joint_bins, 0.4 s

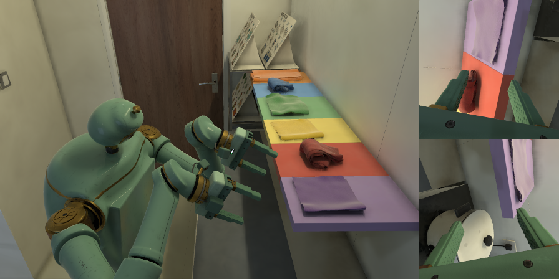R joints 104 44 -62 129 90 -108 9, 515 -131 1236, 85 22 -48, 46 12 88, 77. L joints 78 -17 -30 105 56 -161 8, 553 19 1279, 91 3 -42, -42 -2 -91, 58. Torso joints 304. Base. Camera 574 -725 1767, -21 85 -49, 97 23 -3

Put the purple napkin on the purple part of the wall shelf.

107 143 124 161 106 137 137 189 102 145 110 169 123 135 126 135 128 128 128 128
